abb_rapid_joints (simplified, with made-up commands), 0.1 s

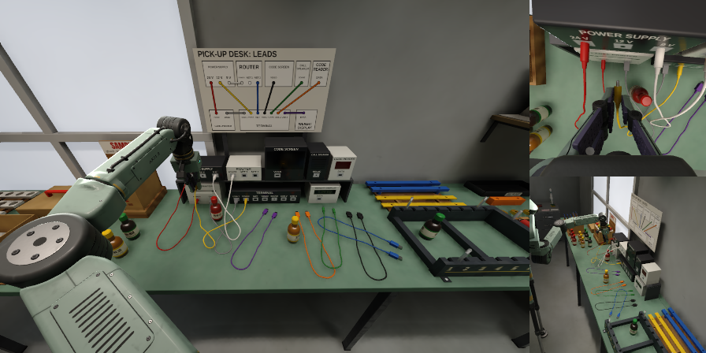R joints -65 104 82 75 -98 -90 -16, 805 270 175, 21 2 -98, 8 -100 0, 11. Torso joints 609. Base. Head 0 33. Camera 245 0 580, 84 0 -54, 0 -100 0
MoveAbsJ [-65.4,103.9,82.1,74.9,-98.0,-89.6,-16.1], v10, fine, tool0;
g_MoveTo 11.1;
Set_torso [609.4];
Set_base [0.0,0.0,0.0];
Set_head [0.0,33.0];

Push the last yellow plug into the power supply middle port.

MoveAbsJ [-59.7,103.6,82.0,66.1,-97.2,-90.4,-10.4], v400, fine, tool0;
g_MoveTo 0.4;
Set_base [0.1,0.0,0.0];
